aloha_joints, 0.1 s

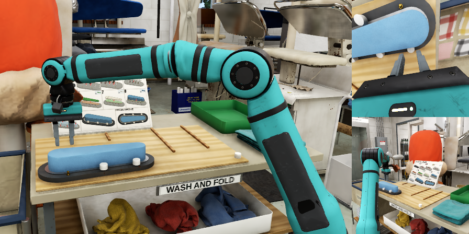R joints -19 23 76 0 80 50, 846 274 94, 0 0 -100, 51 86 0, 32. Base. Camera -37 863 490, 58 -76 -29, -79 -61 4
[-0.337, 0.410, 1.324, -0.003, 1.400, 0.867, 0.29, 0.000, 0.000, 0.000]

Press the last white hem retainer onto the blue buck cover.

[-0.325, 0.378, 1.344, -0.003, 1.412, 0.851, 0.29, 0.000, 0.000, 0.000]
